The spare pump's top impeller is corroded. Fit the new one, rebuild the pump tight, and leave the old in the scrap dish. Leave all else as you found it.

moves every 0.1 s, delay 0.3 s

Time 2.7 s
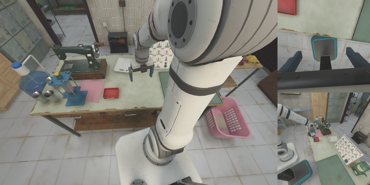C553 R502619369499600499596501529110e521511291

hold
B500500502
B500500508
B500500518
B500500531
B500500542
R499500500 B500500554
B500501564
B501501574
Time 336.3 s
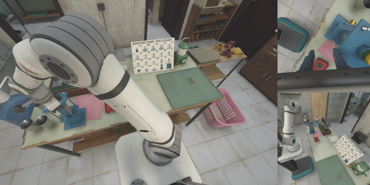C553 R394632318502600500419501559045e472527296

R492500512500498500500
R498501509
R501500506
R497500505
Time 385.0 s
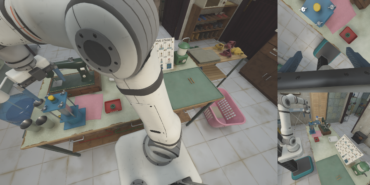C553 R404591326500600499548501588110e491517292

hold
hold
hold
hold
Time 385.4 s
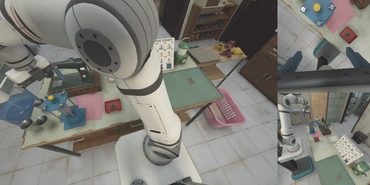C553 R404591326500600499548501588110e491517292

done
